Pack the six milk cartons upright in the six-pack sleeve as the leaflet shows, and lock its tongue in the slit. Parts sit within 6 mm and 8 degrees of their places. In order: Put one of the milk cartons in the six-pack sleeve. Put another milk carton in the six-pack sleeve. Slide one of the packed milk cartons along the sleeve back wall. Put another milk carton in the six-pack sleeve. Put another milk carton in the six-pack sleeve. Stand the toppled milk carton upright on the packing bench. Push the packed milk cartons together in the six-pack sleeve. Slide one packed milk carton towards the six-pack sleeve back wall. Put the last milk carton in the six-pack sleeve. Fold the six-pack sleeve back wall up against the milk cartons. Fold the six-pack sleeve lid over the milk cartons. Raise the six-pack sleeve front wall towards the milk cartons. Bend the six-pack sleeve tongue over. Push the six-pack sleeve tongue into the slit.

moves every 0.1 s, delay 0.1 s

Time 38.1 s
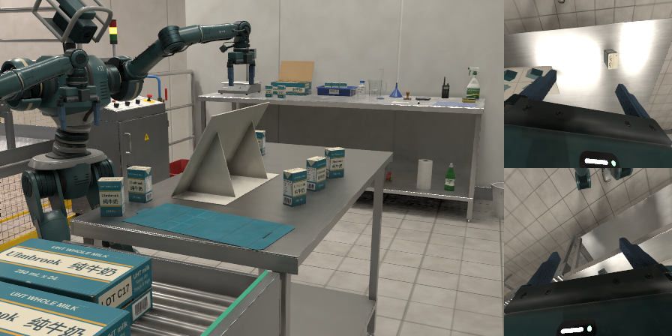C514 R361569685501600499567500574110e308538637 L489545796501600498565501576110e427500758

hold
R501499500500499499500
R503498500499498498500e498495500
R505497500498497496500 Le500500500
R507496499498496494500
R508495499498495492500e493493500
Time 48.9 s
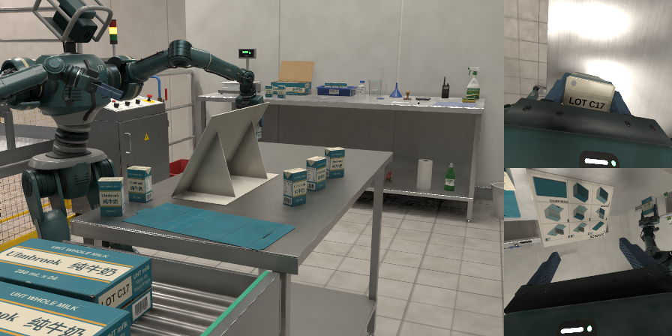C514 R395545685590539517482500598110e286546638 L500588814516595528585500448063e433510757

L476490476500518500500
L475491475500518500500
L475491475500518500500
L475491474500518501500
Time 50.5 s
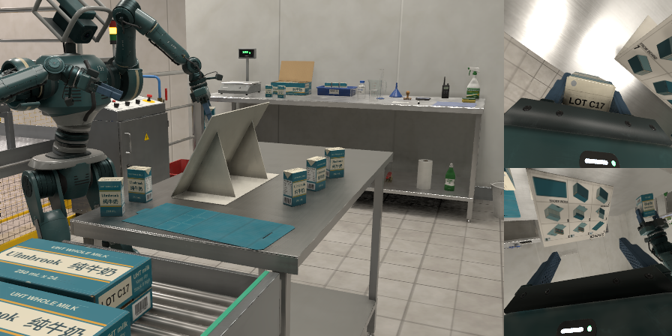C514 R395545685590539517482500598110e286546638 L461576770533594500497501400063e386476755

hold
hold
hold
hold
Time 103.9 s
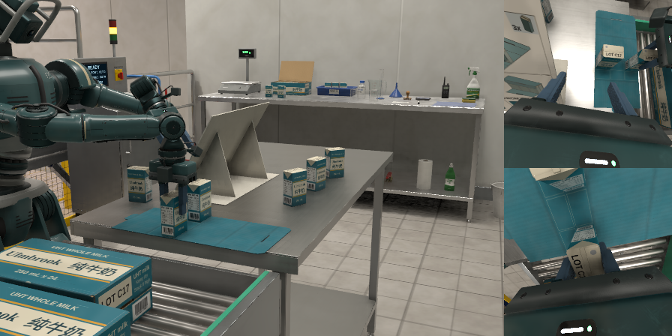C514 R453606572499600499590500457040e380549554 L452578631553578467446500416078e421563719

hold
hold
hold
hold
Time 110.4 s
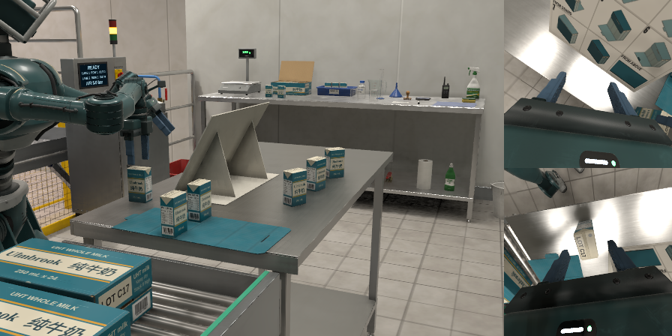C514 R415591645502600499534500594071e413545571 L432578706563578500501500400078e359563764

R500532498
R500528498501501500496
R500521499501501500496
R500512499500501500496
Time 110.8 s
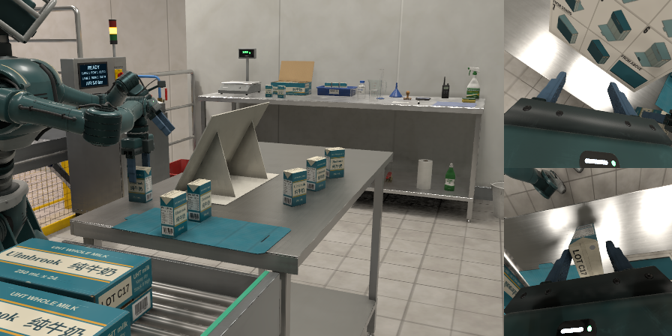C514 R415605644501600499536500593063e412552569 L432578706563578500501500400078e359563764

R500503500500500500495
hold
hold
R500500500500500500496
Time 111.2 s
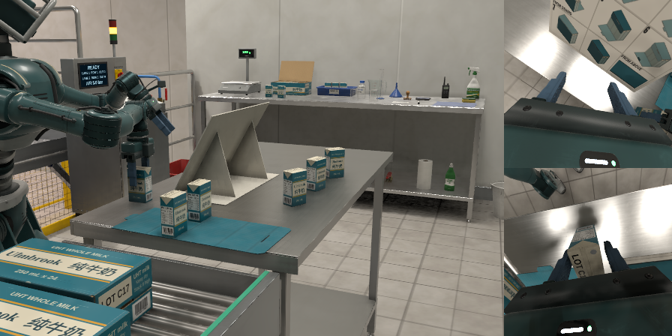C514 R415606644501600499536500593058e412553569 L432578706563578500501500400078e359563764

hold
R500500500500500500496
hold
R500500500500500500496
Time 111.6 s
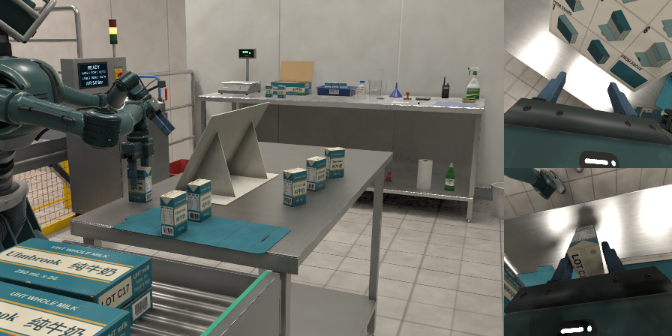C514 R415606644501600500536500593050e412553569 L432578706563578500501500400078e359563764

hold
R500500500500500500496
hold
R500500500500500500496
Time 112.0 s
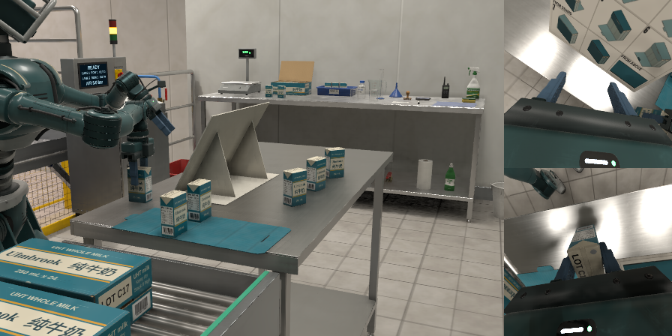C514 R415606644501600500536500593042e412553569 L432578706563578500501500400078e359563764

hold
R500500500500500500496
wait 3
R501495499
R503489499
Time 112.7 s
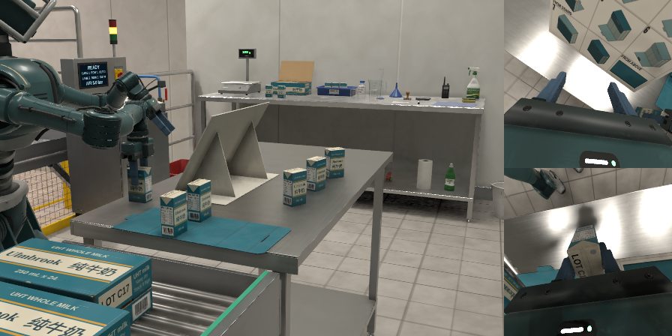C514 R416605644501600499536500593040e412553569 L432578706563578500501500400078e359563764

R504483498500501500500
R505481497500502500500
R505482495500504500500
R506485493500506499500
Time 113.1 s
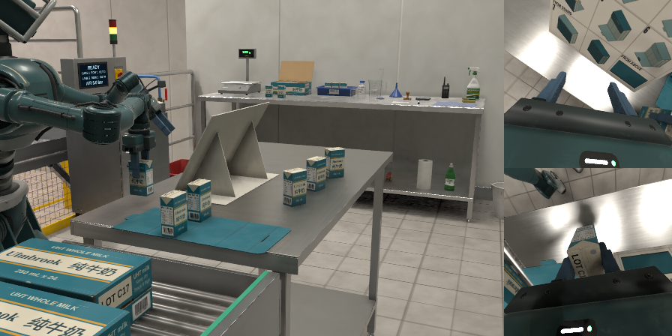C514 R418598643501600499539500592040e412549568 L432578706563578500501500400078e359563764

R506490490500509500500
R506495487500513500500
R507499485500516500500
R507500484500517500500
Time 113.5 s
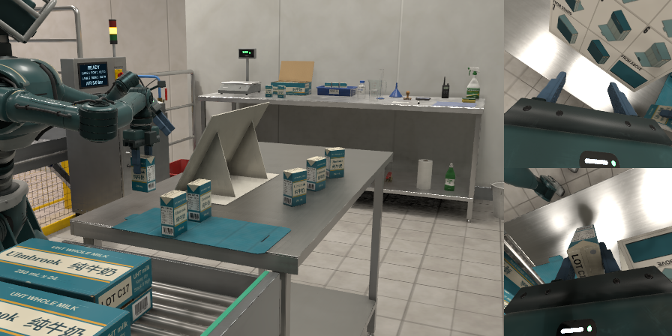C514 R420596638501600499555500584040e411548563 L433578706563578500501500400078e359563764

R508500483500518500500
R507499482500518500500
R507500482500518500500
R507500482499518500500
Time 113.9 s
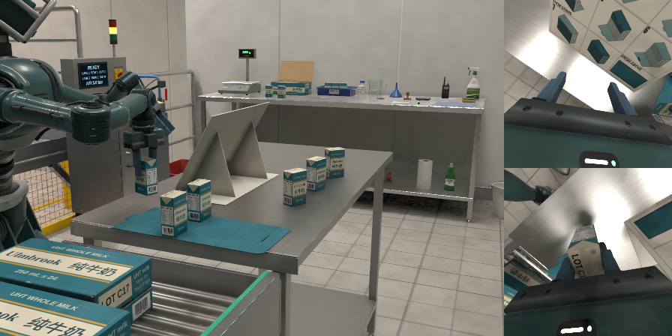C514 R423596632501600499572500569040e409548558 L433578706563578500501500400078e359563764

R508500483499519500500
R508500483500519500500
R507500482500518500500
R507500482500518500500
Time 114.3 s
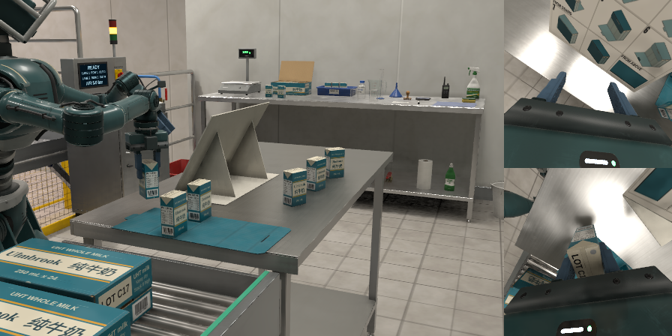C514 R427596623500600499590500544040e405548551 L433578706563578500501500400078e359563764

R507499483500519499500
R507500483500518499500
R507500483500518500500
R507500482500518500500
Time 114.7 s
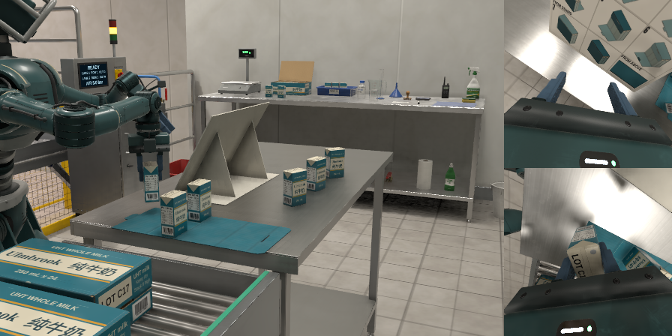C514 R430597617501600499598500521040e403548547 L432578706563578500501500400078e359563764

R507499482500518500500
R507499483500518500500
R507499483500519500500
R507500483500519500500
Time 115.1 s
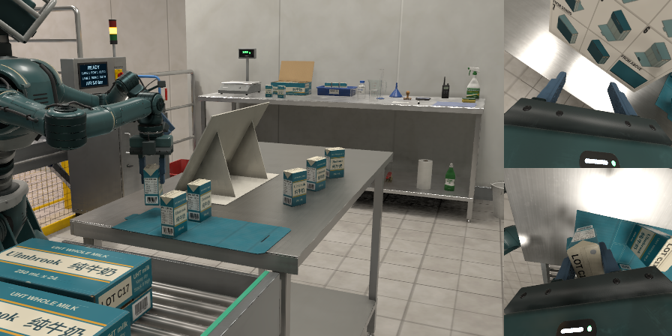C514 R434597609500600499600500490040e399548542 L433578706563578500501500400078e359563764

R507500483500518500500
R507500483500517500500
R508501483500516500500
R510502484500513500500
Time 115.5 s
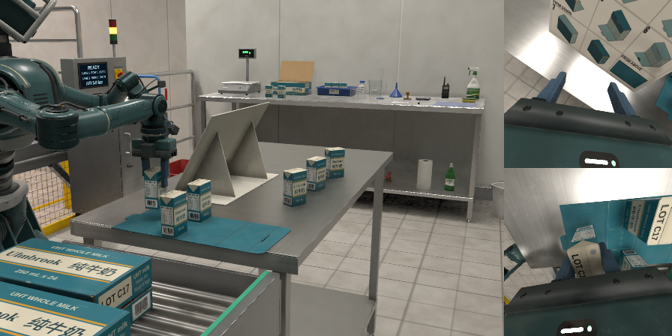C514 R438597602500600499594500466040e396548538 L432578706563578500501500400078e359563764

R513504483500509500500
R515506483500505500500
R516507484
R516507486
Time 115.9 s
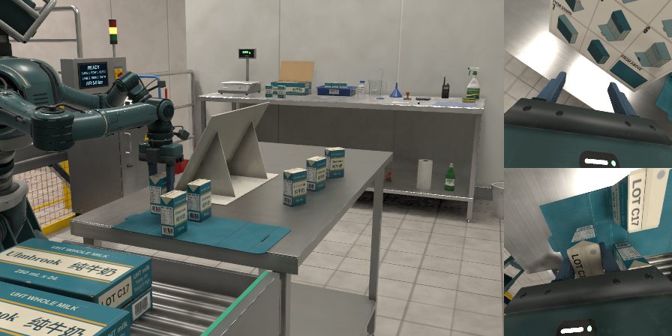C514 R444600595499600499590500457040e395549537 L433578706563578500501500400078e359563764

R514506489
R510504492
R505502496
R502500499
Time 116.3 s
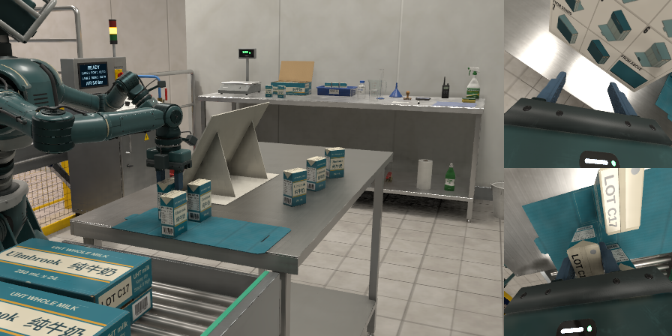C514 R448602591499600499590500457040e395549537 L433578706563578500501500400078e359563764

hold
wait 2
R501499500
R502499499
R504500499500501500500
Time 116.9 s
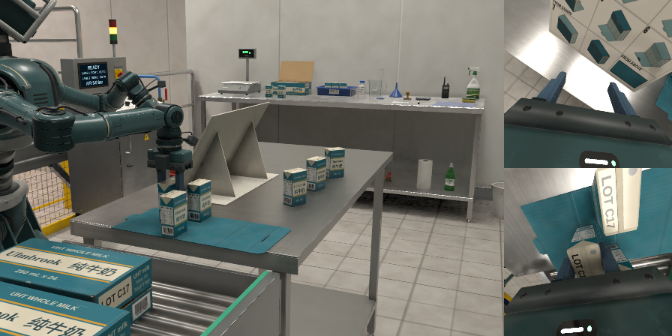C514 R449602591499600499590500457040e395549537 L433578706563578500501500400078e359563764

R505500498
R505500498
R505500498
R505500498
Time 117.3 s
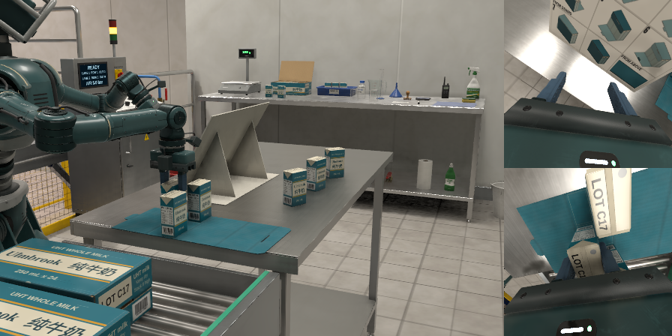C514 R451603590499600499590500456040e396549538 L433578706563578500501500400078e359563764

R505500497
R506500497
R506500497
R506500497
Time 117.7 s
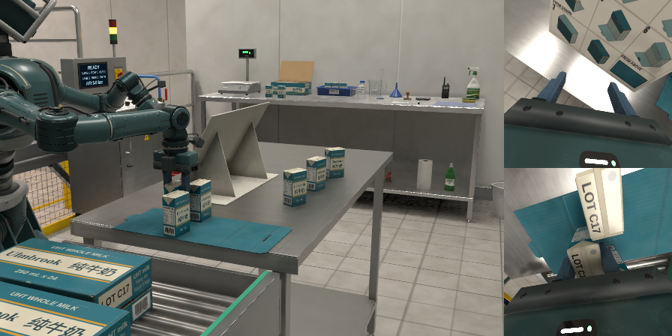C514 R454603589499600499590500456040e396549539 L433578706563578500501500400078e359563764

R505499497
R505499497
R505500497499500499500
R505500497
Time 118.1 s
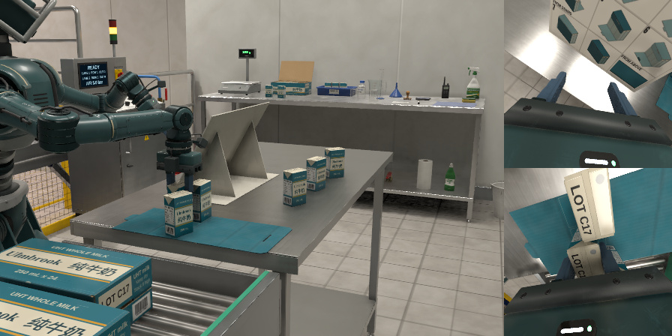C514 R456603588499600499590500456040e397549539 L433578706563578500501500400078e359563764

R505500498
R506499498
R506499497
R505500497
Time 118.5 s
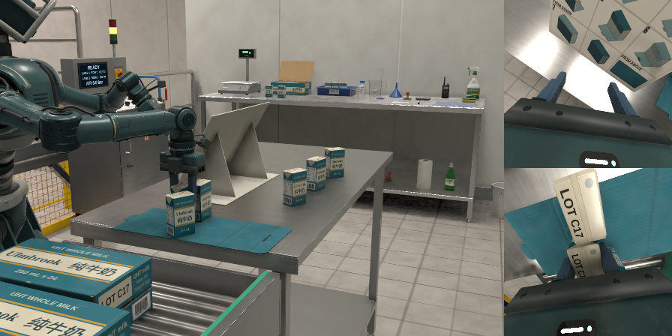C514 R458603587500600498590499456040e398549540 L433578706563578500501500400078e359563764

R505500497
R504501498
R503503499
R502504500
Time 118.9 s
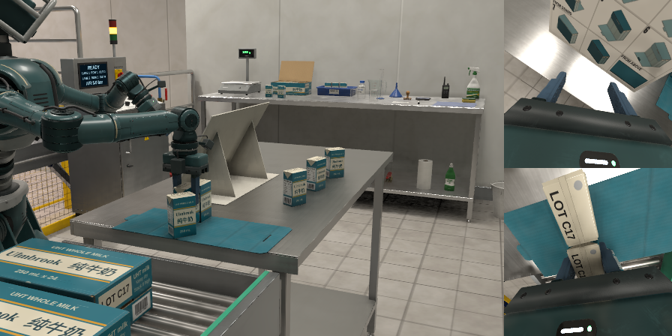C514 R460604586500600498590500456040e398550541 L433578706563578500501500400078e359563764

R501504499
R500503500
hold
R500499500
hold
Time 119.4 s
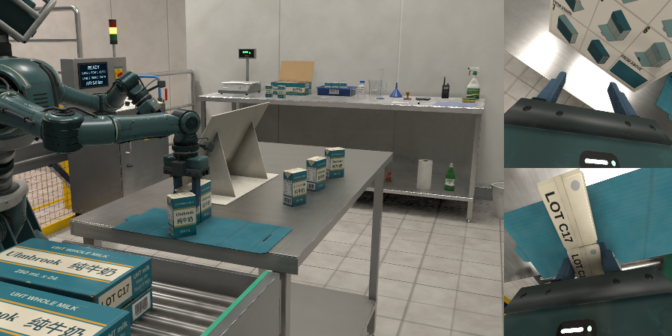C514 R460605586500600498590499456040e398550541 L433578706563578500501500400078e359563764

hold
hold
hold
hold
R500500500500500500514
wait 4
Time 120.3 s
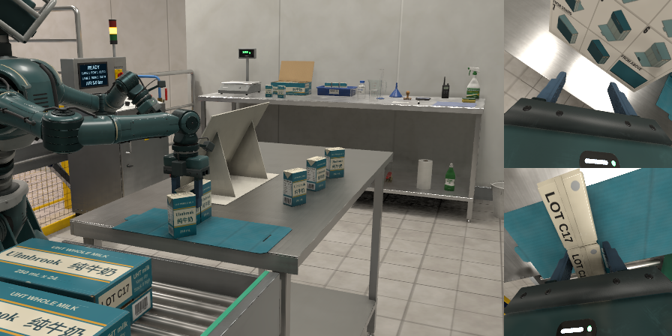C514 R460605586500600499590499456054e398550541 L432578706563578500501500400078e359563764

hold
R499492500
R499483500
R500472500
R500466499500501500500
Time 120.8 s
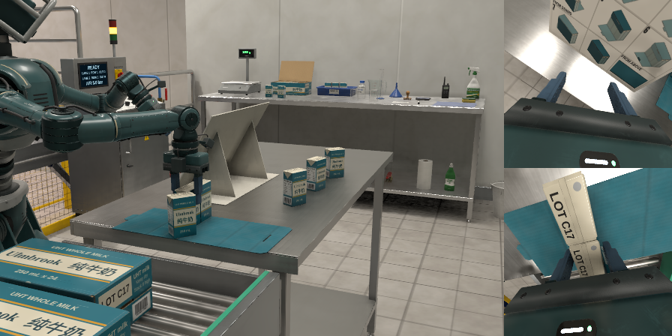C514 R460602586500600498590499456054e398549541 L433578706563578500501500400078e359563764

R499469495500504500500
R498477491500508501500
R497488487500513501500
R497497484500516500500
